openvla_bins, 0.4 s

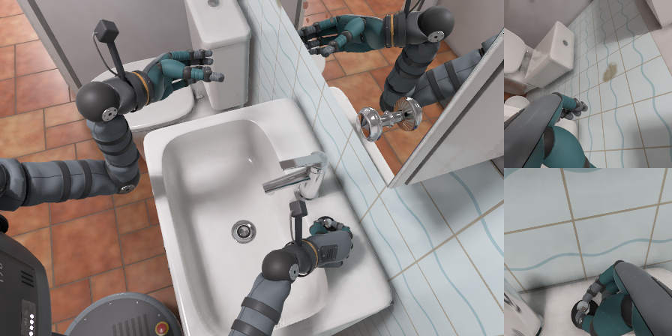R 168 124 798, 7 -23 97, 99 12 -5, 6, tips 15 32 124, 16 62 125, 6 45 63, -10 42 56, -22 42 51. L -76 -191 682, 96 -10 25, 26 56 -79, 96, tips 15 12 123, 21 -106 124, 4 -106 125, -13 -107 122, -28 -104 102. Camera 928, 1 -50 -86

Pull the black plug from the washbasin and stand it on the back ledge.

128 129 131 128 128 128 0 128 128 128 128 128 128 128 128 128 128 128 128 128 128 128 128 128 128 128 128 128 255 128 128 128 128 128 128 128 128 128 128 128 128 128 128 128
